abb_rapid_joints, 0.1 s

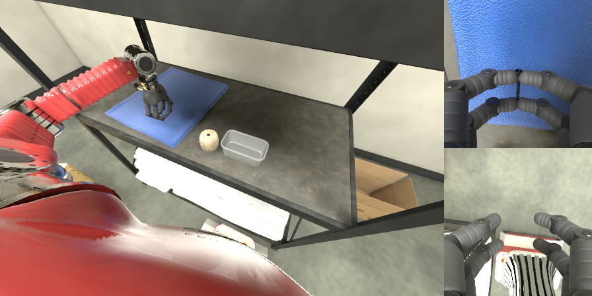R joints 74 117 -121 137 -136 57 28, 142 -514 822, 5 -19 -98, -99 -16 -2, 39, tips 18 -28 147, 18 27 146, -18 27 146, -18 -27 146. L joints 33 67 -28 99 -109 97 21, 449 480 910, 0 0 -100, 100 2 0, 0, tips 18 8 131, 18 -8 131, -18 -7 131, -18 7 131. Torso joints 469. Head 25 54. Camera 92 30 1382, 53 24 -81, 42 -91 0
T_ROB_R: MoveAbsJ [74.3,116.8,-121.2,137.2,-136.5,56.8,28.0], vmax, fine, tool0;
T_ROB_R: g_MoveTo 38.7;
T_ROB_R: Set_thumb [18.4,-27.6,146.9];
T_ROB_R: Set_index [18.4,27.1,146.3];
T_ROB_R: Set_middle [-18.4,27.1,146.3];
T_ROB_R: Set_ring [-18.4,-27.1,146.3];
T_ROB_L: MoveAbsJ [32.6,66.6,-28.3,99.3,-109.4,97.0,20.6], vmax, fine, tool0;
T_ROB_L: g_MoveTo 0.0;
T_ROB_L: Set_thumb [18.4,7.9,130.6];
T_ROB_L: Set_index [18.4,-7.8,130.8];
T_ROB_L: Set_middle [-18.4,-7.1,131.1];
T_ROB_L: Set_ring [-18.4,6.9,131.2];
Set_torso [468.6];
Set_head [24.6,54.4];

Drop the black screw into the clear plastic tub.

T_ROB_R: MoveAbsJ [62.6,114.1,-113.0,137.3,-137.0,53.3,32.9], vmax, fine, tool0;
T_ROB_R: g_MoveTo 38.5;
T_ROB_R: Set_thumb [18.4,-27.7,147.2];
T_ROB_R: Set_index [18.4,27.5,146.4];
T_ROB_R: Set_middle [-18.4,27.5,146.4];
T_ROB_R: Set_ring [-18.4,-27.5,146.4];
T_ROB_L: MoveAbsJ [34.6,67.4,-31.5,98.7,-108.2,96.1,21.0], vmax, fine, tool0;
T_ROB_L: Set_thumb [18.4,3.7,127.8];
T_ROB_L: Set_index [18.4,-1.1,127.0];
T_ROB_L: Set_middle [-18.4,-0.2,126.9];
T_ROB_L: Set_ring [-18.4,-0.3,127.0];
Set_torso [493.5];
